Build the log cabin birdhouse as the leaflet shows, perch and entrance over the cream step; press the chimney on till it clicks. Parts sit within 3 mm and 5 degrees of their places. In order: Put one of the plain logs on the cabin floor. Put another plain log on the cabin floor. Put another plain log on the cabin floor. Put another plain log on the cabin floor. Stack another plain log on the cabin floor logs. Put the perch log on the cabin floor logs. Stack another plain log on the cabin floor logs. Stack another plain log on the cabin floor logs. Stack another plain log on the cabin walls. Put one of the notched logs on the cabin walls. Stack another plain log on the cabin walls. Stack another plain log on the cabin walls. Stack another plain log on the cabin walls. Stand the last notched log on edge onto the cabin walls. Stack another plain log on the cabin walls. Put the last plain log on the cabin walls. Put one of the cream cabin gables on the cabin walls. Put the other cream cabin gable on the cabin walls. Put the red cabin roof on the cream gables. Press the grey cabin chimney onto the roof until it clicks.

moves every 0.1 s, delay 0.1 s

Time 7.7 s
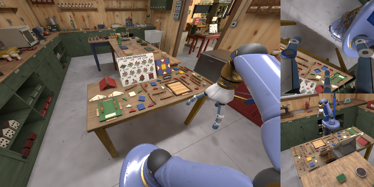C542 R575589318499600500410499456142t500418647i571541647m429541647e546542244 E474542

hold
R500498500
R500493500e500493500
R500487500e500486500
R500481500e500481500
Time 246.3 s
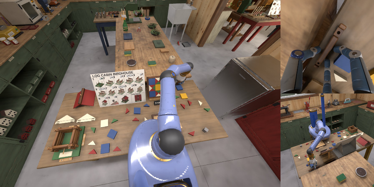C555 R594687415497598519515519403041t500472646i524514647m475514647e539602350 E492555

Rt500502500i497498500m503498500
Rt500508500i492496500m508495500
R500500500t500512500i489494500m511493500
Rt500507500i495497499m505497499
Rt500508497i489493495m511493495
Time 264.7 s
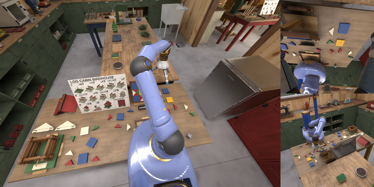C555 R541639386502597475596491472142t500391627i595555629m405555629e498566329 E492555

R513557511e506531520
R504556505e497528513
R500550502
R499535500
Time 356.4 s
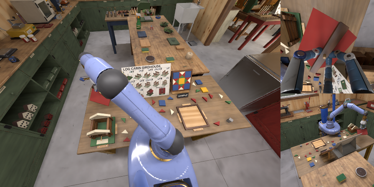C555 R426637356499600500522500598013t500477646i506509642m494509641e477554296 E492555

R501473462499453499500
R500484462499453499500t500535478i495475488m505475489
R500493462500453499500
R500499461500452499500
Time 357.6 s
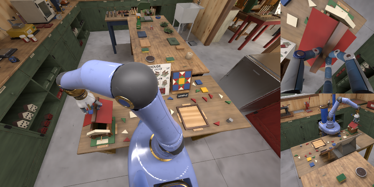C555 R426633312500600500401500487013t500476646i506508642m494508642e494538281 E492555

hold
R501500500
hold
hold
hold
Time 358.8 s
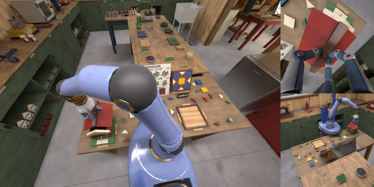C555 R426636306500600502401500486013t500477646i506508642m494508642e494537278 E492555

R499510482
R500510492501500500500
R500508496
R500505497
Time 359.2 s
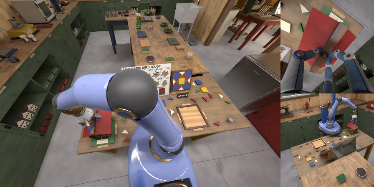C555 R425641297499600506401500486013t500477646i506508642m494508642e494537275 E492555

R501504498498500500500
R501503500496500500500
R500503502495500499500
R499503503495500499500
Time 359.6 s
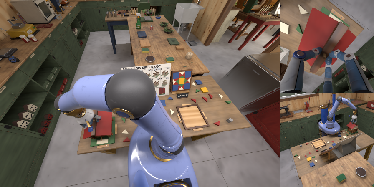C555 R425643297499600503401499486013t500477646i506508642m494508642e493537276 E492555

R500502502497500500500
hold
hold
hold
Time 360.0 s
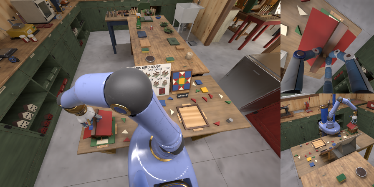C555 R425644297500600498401499486013t500477646i506508642m494508642e492538278 E492555

R500503501
R500506501
R500508500
R500507500
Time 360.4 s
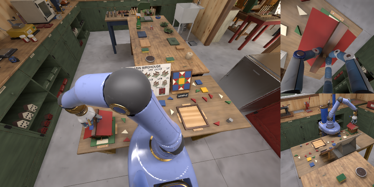C555 R425645297500600498401499486013t500477646i506508642m494508642e491539278 E492555

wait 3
R500501500t500529484i496482493m505483493
Rt500511496i498495498m502495498
R500500500t500499500i501500500m499500500
Rt500499500i501500500m499500500
Rt500499500i502500500m498500500
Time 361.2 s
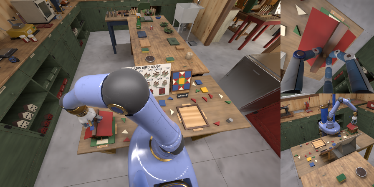C555 R425647297500600499401500487017t500475647i507509643m493509642e490539279 E492555

Rt500499500i502500500m498500500
Rt500495500i508503501m492503501
Rt500487500i521508503m479508503
Rt500488500i523509503m477509503
Rt500494500i515506503m485506503
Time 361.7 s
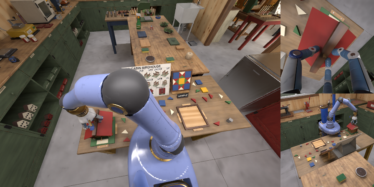C555 R425647297500600499401499486041t500465647i521514645m479514645e490539279 E492555

Rt500501500i506502501
Rm498500501
Ri501500500
hold
R499499500
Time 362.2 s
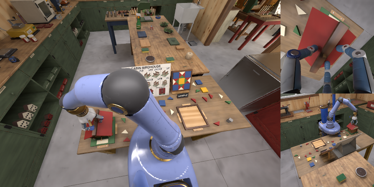C555 R425647297500600499401499486057t500463647i531518646m469518647e490539279 E492555

hold
R499499500
hold
R499497500
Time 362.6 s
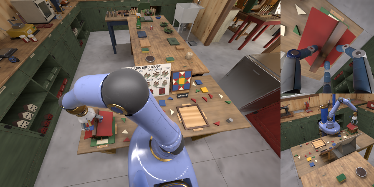C555 R425647297500600499401499486057t500464647i531518646m469518647e490539279 E492555

R500486500
R502475501500501500500
R514470506500506500500
R527473513500512499500
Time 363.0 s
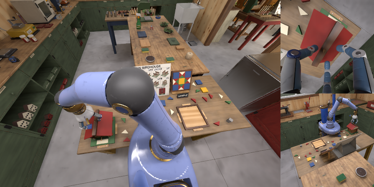C555 R425640298499600499401499488057t500464647i531518646m469518647e493538278 E492555

R542487521500519499500
R552502526500524500500
R557509528500526500500
R558509528500527499500
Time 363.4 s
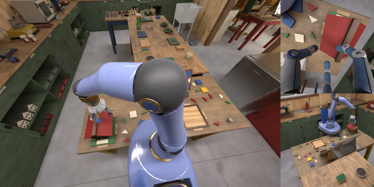C555 R444636307499600499402499518057t500464647i531518646m469518647e506532276 E492555

R558509528500527499500
R558510529500526499500
R558510529500526499500
R558509529500527499500
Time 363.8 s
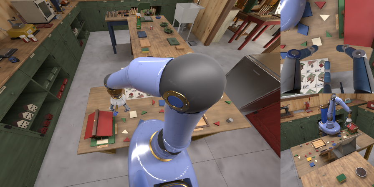C555 R469640319498600499417499555057t500464647i531518646m469518647e518529275 E492555

R558509529500527498500
R558510529500526498500
R558510529501526499500
R559510528501527499500
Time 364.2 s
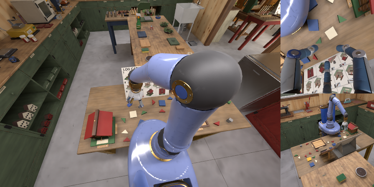C555 R494644331498600499445500583057t500464647i531518646m469518647e523529276 E492555

R560510528500527498500
R559509528500527498500
R559510526501527498500e493506522
R560510523501527499500
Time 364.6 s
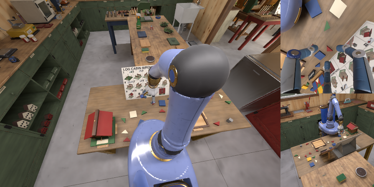C555 R519649343498600499482501598057t500464647i531518646m469518647e523530283 E492555

R562510519501527499500
R564510514500528499500
R564510508500528498500
R564511503500529498500
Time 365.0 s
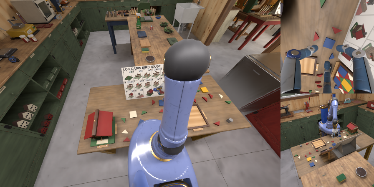C555 R546653350498600499524501597057t500464647i531518646m469518647e523533295 E492555

R564511496500528499500
R564510490500527499500
R563509485501524499500
R561509482501520499500e523512521
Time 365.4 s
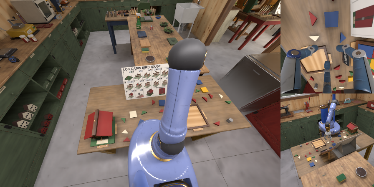C555 R573657347499600499561501579057t500464647i531518646m469518647e529538307 E492555

R561510479500516499500
R560510479500512499500
R560509478500506499500
R560509477
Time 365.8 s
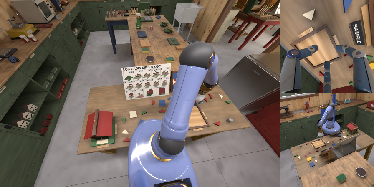C555 R600662338499600500577501564057t500464647i531518646m469518647e542544315 E492555

R559509477
R559509478
R559509477
R559509477
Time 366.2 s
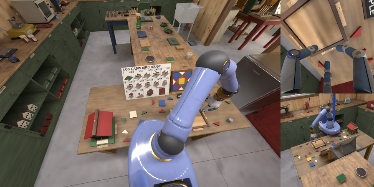C555 R626666329499600500577501564057t500464647i531518646m469518647e560553318 E492555

R560509477
R560510478e542531494
R559510478e541534491
R558509478
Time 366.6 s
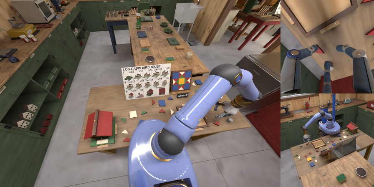C555 R652670319499600500577501564057t500464647i531518646m469518647e580565316 E492555

R555508479
R549508482
R534505488
R519502494
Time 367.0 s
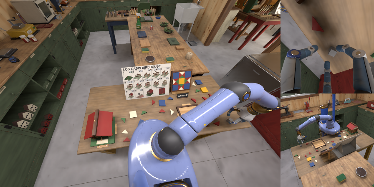C555 R674674310498600500577501564057t500464647i531518646m469518647e597581308 E492555

R508500499
R503501500
hold
hold
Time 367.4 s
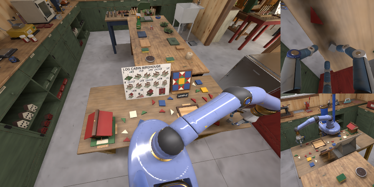C555 R678674309499600500577501564057t500464647i531518646m469518647e601586305 E492555

R500499501
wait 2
R496500506500513500500
R491500512500527500500
R486500518500537500500
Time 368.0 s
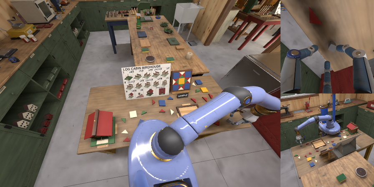C555 R677674310500600500582500558057t500464647i531518646m469518647e600585306 E492555

R484499521500543500500
R483500522500547500500e483500524
R483500523500548500500
R483500523500548500500
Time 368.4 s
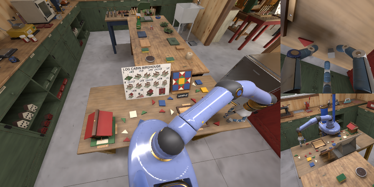C555 R671674318500600500600500499057t500464647i531518646m469518647e594584314 E492555

R483500522500548500500
R483500522500548501500
R483500523500548501500
R484500522500548500500
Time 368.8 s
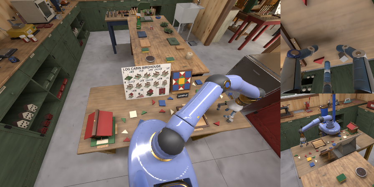C555 R663674328500600500574500433057t500464647i531518646m469518647e587584323 E492555

R484500522500548500500e482507519
R484500522500547500500
R484501521500544500500
R487500516500536500500
